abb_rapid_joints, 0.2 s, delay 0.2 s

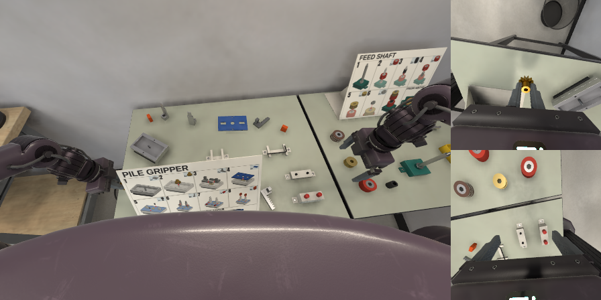R joints 120 89 -131 113 -80 -3 -157, 360 -421 193, 0 0 -100, -100 0 0, 110. L joints 75 89 -110 108 -52 0 26, 331 391 81, 3 -21 -98, 99 17 0, 17. Torso joints 849. Base. Camera 119 0 722, 48 -1 -88, -1 -100 0
T_ROB_R: MoveAbsJ [120.1,88.6,-131.0,112.9,-79.6,-3.2,-156.5], vmax, fine, tool0;
T_ROB_R: g_MoveTo 110.0;
T_ROB_L: MoveAbsJ [75.5,88.8,-110.1,108.2,-51.5,0.4,25.8], vmax, fine, tool0;
T_ROB_L: g_MoveTo 17.2;
Set_torso [849.1];
Set_base [0.0,0.0,0.0];

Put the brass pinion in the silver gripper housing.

T_ROB_R: MoveAbsJ [120.5,89.1,-130.6,113.3,-80.3,-3.3,-156.5], vmax, fine, tool0;
T_ROB_L: MoveAbsJ [82.2,72.0,-111.6,92.6,-54.7,6.2,32.3], vmax, fine, tool0;
T_ROB_L: g_MoveTo 0.0;
Set_torso [846.4];
